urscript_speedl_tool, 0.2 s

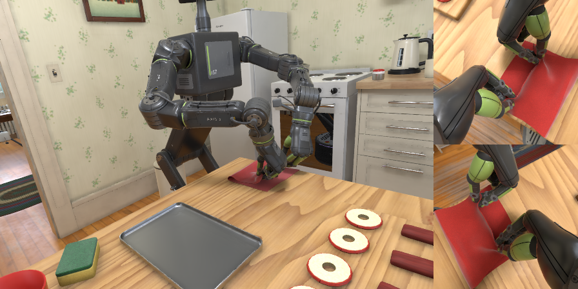R 105 348 742, -39 82 41, 87 48 -12, 0, tips 15 38 125, 25 49 125, 6 49 127, -10 43 56, -22 42 51. L 185 351 816, -41 81 41, -12 -49 86, 0, tips 17 -38 124, 25 -50 125, 5 -45 124, -10 -43 56, -22 -42 51. Camera 383, -3 31 95, 99 10 0

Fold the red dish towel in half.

speedl(in_tool([-0.015, 0.027, 0.000, 0.22, 0.13, 0.00]), a=5) # right
rq_move(255) # right
set_thumb([0.000, 0.000, 0.000]) # right
set_index([0.000, 0.000, 0.000]) # right
set_middle([0.000, 0.000, 0.000]) # right
set_ring([0.000, 0.000, 0.000]) # right
set_little([0.000, 0.000, 0.000]) # right
speedl(in_tool([-0.017, -0.033, -0.006, -0.24, 0.14, 0.00]), a=5) # left
rq_move(255) # left
set_thumb([0.000, 0.000, 0.000]) # left
set_index([0.000, 0.000, 0.000]) # left
set_middle([0.000, 0.000, 0.000]) # left
set_ring([0.000, 0.000, 0.000]) # left
set_little([0.000, 0.000, 0.000]) # left
